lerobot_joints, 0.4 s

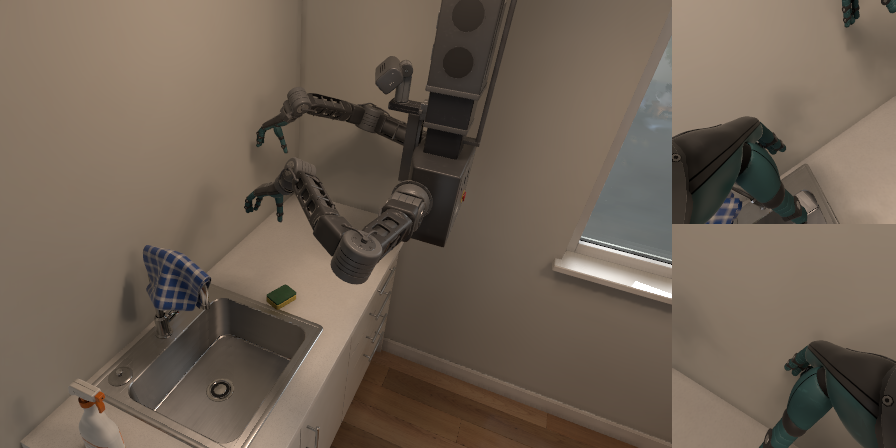R joints 97 16 -73 78 -120 91 -122, 636 -9 1344, 0 0 -100, 100 0 0, 96, tips 15 -12 123, 21 106 124, 4 106 125, -13 107 122. L joints 2 97 14 133 76 -66 48, 457 325 1287, 9 -1 -100, -100 3 -9, 82, tips 15 -1 126, 21 -95 127, 4 -100 125, -13 -103 122. Torso joints 583. Base. Camera -184 1363 2060, 30 -78 -55, -91 -40 6
{"right_j1.pos": 96.5, "right_j2.pos": 15.8, "right_j3.pos": -73.3, "right_j4.pos": 78.0, "right_j5.pos": -120.0, "right_j6.pos": 90.7, "right_j7.pos": -122.2, "right_grip.pos": 100, "right_thumb_x.pos": 14.9, "right_thumb_y.pos": -12.0, "right_thumb_z.pos": 123.1, "right_index_x.pos": 21.1, "right_index_y.pos": 105.6, "right_index_z.pos": 124.2, "right_middle_x.pos": 3.9, "right_middle_y.pos": 106.3, "right_middle_z.pos": 125.3, "right_ring_x.pos": -12.6, "right_ring_y.pos": 106.7, "right_ring_z.pos": 121.6, "left_j1.pos": 1.6, "left_j2.pos": 96.6, "left_j3.pos": 14.1, "left_j4.pos": 133.4, "left_j5.pos": 75.8, "left_j6.pos": -66.2, "left_j7.pos": 47.9, "left_grip.pos": 85, "left_thumb_x.pos": 15.1, "left_thumb_y.pos": -1.3, "left_thumb_z.pos": 126.3, "left_index_x.pos": 20.9, "left_index_y.pos": -95.2, "left_index_z.pos": 127.3, "left_middle_x.pos": 4.0, "left_middle_y.pos": -100.5, "left_middle_z.pos": 125.5, "left_ring_x.pos": -12.5, "left_ring_y.pos": -102.9, "left_ring_z.pos": 121.6, "t1.pos": 583.1, "forward.pos": 0.0, "left.pos": 0.0, "turn_left.pos": 0.0}

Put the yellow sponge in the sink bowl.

{"right_j1.pos": 96.5, "right_j2.pos": 15.7, "right_j3.pos": -73.3, "right_j4.pos": 78.1, "right_j5.pos": -120.1, "right_j6.pos": 90.7, "right_j7.pos": -122.2, "right_grip.pos": 100, "right_thumb_x.pos": 14.9, "right_thumb_y.pos": -12.0, "right_thumb_z.pos": 123.1, "right_index_x.pos": 21.1, "right_index_y.pos": 105.6, "right_index_z.pos": 124.3, "right_middle_x.pos": 3.9, "right_middle_y.pos": 106.3, "right_middle_z.pos": 125.3, "right_ring_x.pos": -12.6, "right_ring_y.pos": 106.7, "right_ring_z.pos": 121.6, "left_j1.pos": -9.3, "left_j2.pos": 69.2, "left_j3.pos": 18.1, "left_j4.pos": 138.9, "left_j5.pos": 52.8, "left_j6.pos": -70.1, "left_j7.pos": 37.3, "left_grip.pos": 99, "left_thumb_x.pos": 15.1, "left_thumb_y.pos": 8.5, "left_thumb_z.pos": 124.7, "left_index_x.pos": 21.0, "left_index_y.pos": -101.6, "left_index_z.pos": 125.9, "left_middle_x.pos": 4.0, "left_middle_y.pos": -102.5, "left_middle_z.pos": 124.7, "left_ring_x.pos": -12.6, "left_ring_y.pos": -102.9, "left_ring_z.pos": 121.5, "t1.pos": 583.2, "forward.pos": -0.1, "left.pos": 0.0, "turn_left.pos": 0.0}
